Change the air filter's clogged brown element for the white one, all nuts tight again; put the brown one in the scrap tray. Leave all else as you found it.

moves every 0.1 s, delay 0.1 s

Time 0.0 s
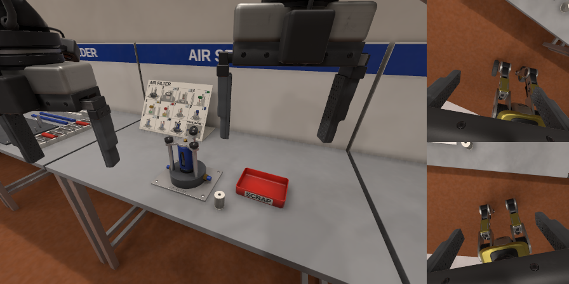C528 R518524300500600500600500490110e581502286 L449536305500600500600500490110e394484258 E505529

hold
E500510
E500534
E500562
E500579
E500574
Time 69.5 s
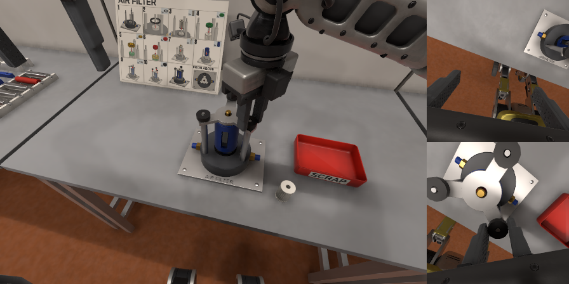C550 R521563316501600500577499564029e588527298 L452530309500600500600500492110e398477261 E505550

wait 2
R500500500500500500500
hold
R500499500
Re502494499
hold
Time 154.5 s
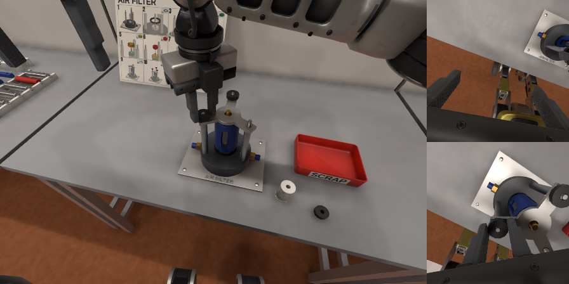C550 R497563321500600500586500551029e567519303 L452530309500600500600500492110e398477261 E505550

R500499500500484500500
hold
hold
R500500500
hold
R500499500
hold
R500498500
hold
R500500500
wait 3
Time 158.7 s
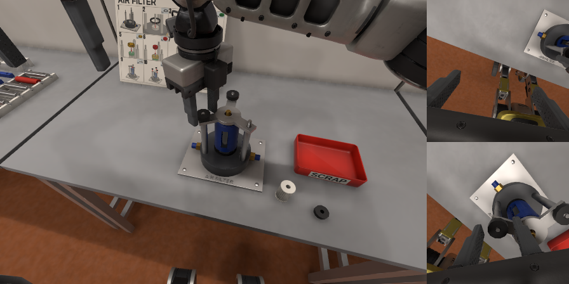C550 R497563321500600500568500573045e566519303 L452530309500600500600500492110e398477261 E505550

R500500500500526500500
R500500500500531500500
R500500500500531500500
R500500500500531500500
R500500500500531500500
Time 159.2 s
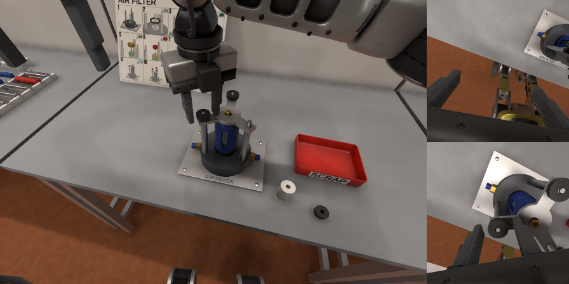C550 R497563321500600500593500537045e566519303 L452530309500600500600500492110e398477261 E505550

R500500500500531500500
R500500500500531500500
R501500499500531500500
R501500499500531500500
R500500500500531500500
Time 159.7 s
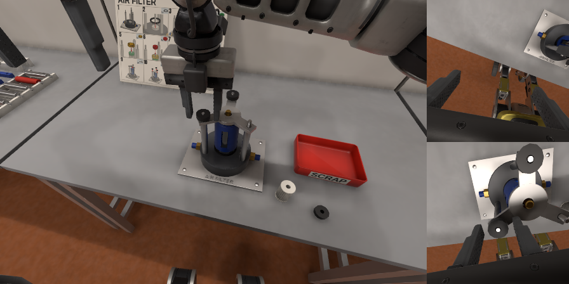C550 R498563321500600500598500480045e566518303 L452530309500600500600500492110e398477261 E505550

R500500500500531500500
R500500500500531500500
R500500500500531500500
R500500500500531500500
R500500500500531500500
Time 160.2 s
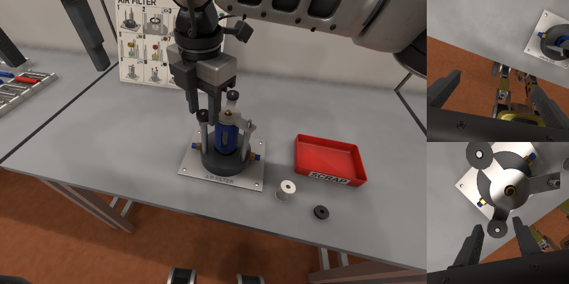C550 R498563321500600500571500429045e567516303 L452530309500600500600500492110e398477261 E505550

R500500500500531500500
R500500500501531500500
R500500500501531500500
R500500500500531500500
R499500500500531500500
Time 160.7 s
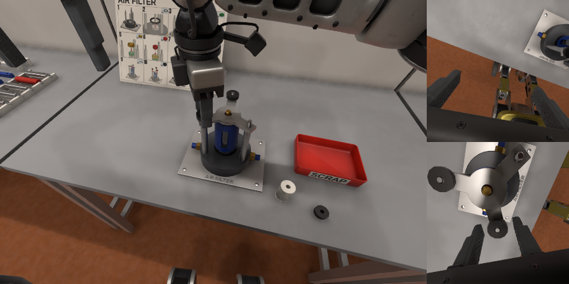C550 R498563321500600500520500402045e567515302 L452530309500600500600500492110e398477261 E505550

R499500501500531500500
R500500500500531501500
R500500500500531501500
R500500500500531500500
R500500500500531500500
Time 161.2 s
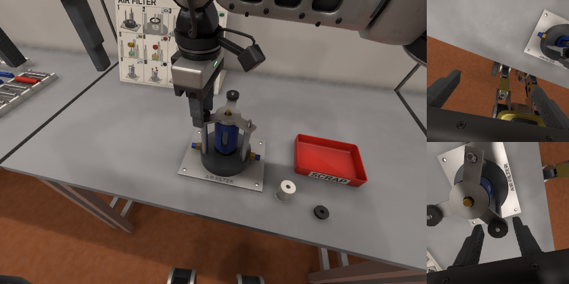C550 R497563321499600500463500407045e567514302 L452530309500600500600500492110e398477261 E505550

R500500500500527500500
R500500500500516500500
hold
hold
hold
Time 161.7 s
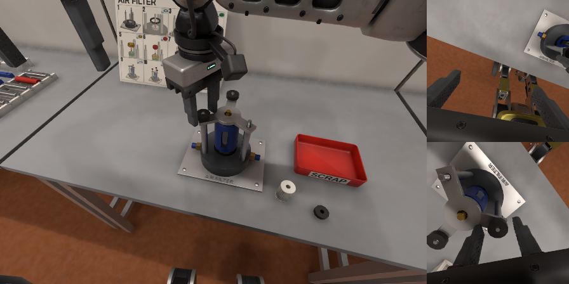C550 R497563321500600500431500427045e567513302 L452530309500600500600500492110e398477261 E505550

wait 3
R500500500500500500496
hold
R500500500500500500496
hold
R500500500500500500496
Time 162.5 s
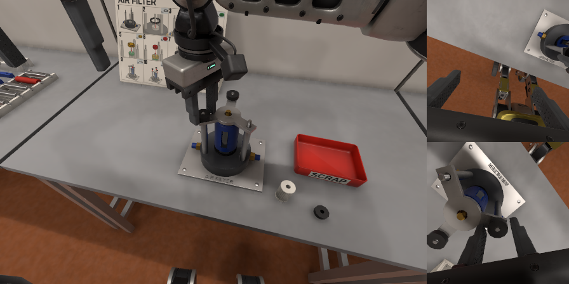C550 R497563321500600500432500427037e567513302 L452530309500600500600500492110e398477261 E505550

hold
R500500500500500500496
hold
R500500500500500500496
hold
R500500500500500500496
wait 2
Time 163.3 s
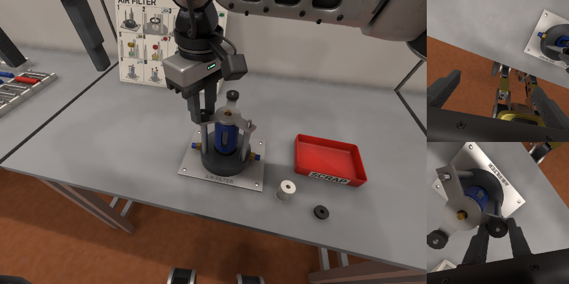C550 R497563321500600500432500427029e567513302 L452530309500600500600500492110e398477261 E505550

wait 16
R500500500500495500500
R500500500500480500500
R500500500500467500500
R500500500500461500500
R500500500500460500500
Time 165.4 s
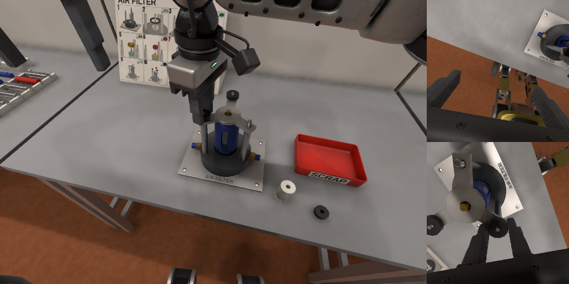C550 R497563321500600500460500408029e567513302 L452530309500600500600500492110e398477261 E505550

R500500500500460500500
R500500500500460500500
R500500500500459500500
R500500500500459500500
R500500500500460500500
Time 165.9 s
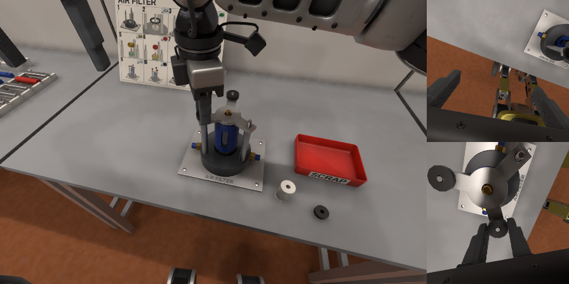C550 R497563321500600500526500403029e567516303 L452530309500600500600500492110e398477261 E505550

R500500500500460500500
R500500500500460500500
R500500500500460500500
R500500500500460500500
R500500500500460500500
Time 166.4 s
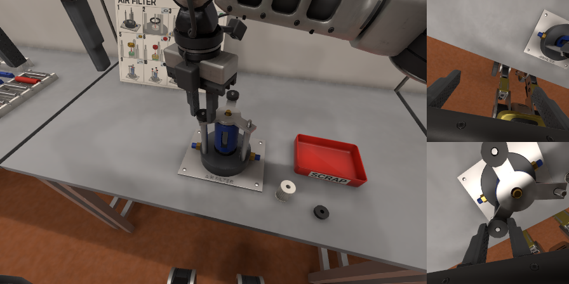C550 R497563321500600500585500447029e567518303 L452530309500600500600500492110e398477261 E505550

R500500500500460500500
R500500500500460500500
R500500500500460500500
R500500500500459500500
R500500500500459500500
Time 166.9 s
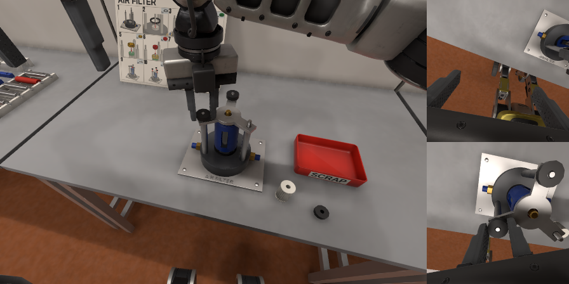C550 R497563321500600500597500526029e566519303 L452530309500600500600500492110e398477261 E505550

R500500500500460500500
R500500500500465500500
R500500500500480500500
R500500500500493500500
hold
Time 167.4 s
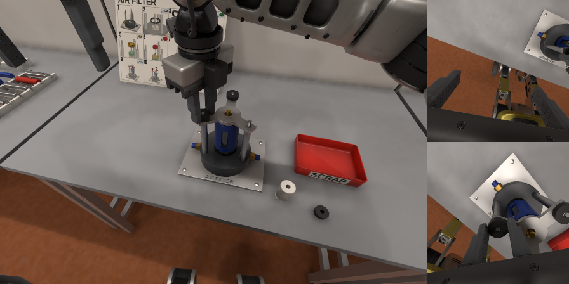C550 R498563321500600500568500573029e566520303 L452530309500600500600500492110e398477261 E505550

hold
hold
hold
R500499500
hold
R500498500
hold
R500500500
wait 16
R500500500500500500516
hold
hold
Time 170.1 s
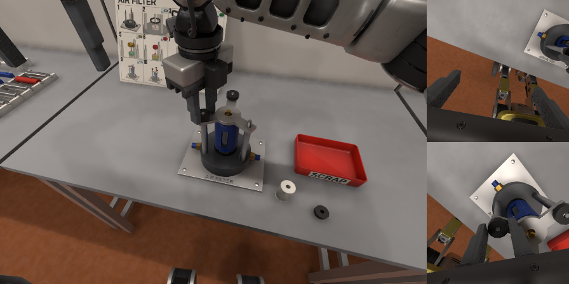C550 R498563321500600500568500573045e566520303 L452530309500600500600500492110e398477261 E505550

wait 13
R500499500
hold
hold
hold
hold
R500500500500507500500
R500500500500519500500
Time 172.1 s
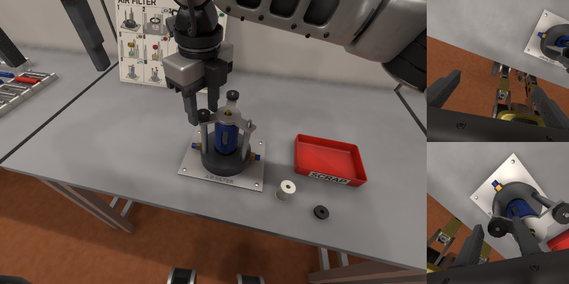C550 R498563321500600500568500573045e566520303 L452530309500600500600500492110e398477261 E505550

R500500500500528500500
R500500500500531500500
R500500500500531500500
R500500500500531500500
R500499500500531500500
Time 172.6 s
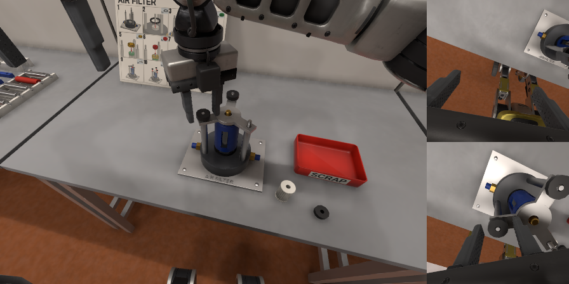C550 R497563321500600500594500534045e566520303 L452530309500600500600500492110e398477261 E505550

R500499501500531500500
R501500501500531500500
R500500500500531500500
R500500499500531500500
R499500499500531500500
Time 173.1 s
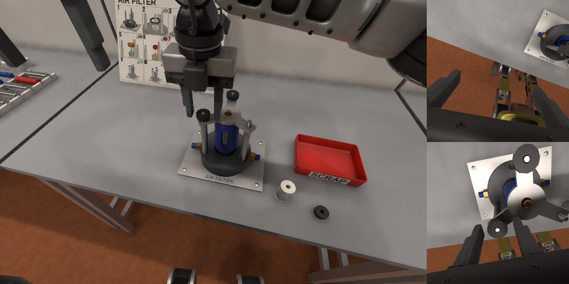C550 R498563322500600500597500477045e567519303 L452530309500600500600500492110e398477261 E505550

R500500500500531500500
R500500500500531500500
R500500500500531500500
R500500500500531500500
R500500501500531500500
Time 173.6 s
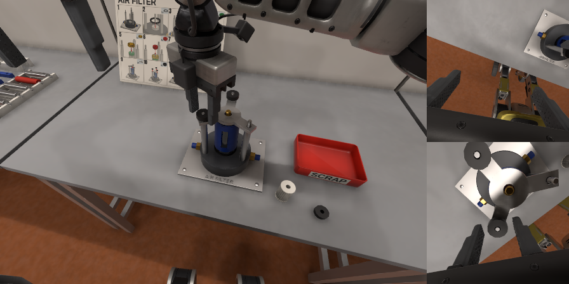C550 R497563321500600500568500427045e567518303 L452530309500600500600500492110e398477261 E505550

R500500501501531500500
R500500500501531500500
R500500500500531500500
R500500500500531500500
R500500499500531500500
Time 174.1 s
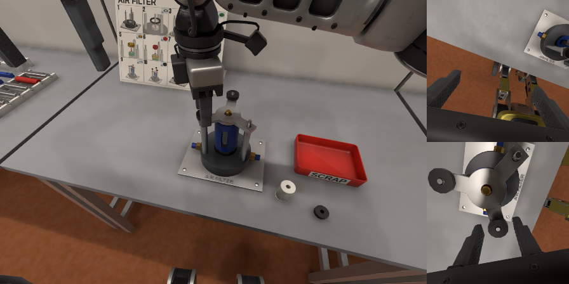C550 R498563322500600500517500401045e567516303 L452530309500600500600500492110e398477261 E505550

R500500499500531500500
R500500500500531500500
R500500500500531500500
R500500500500531500500
R500500500500531500500
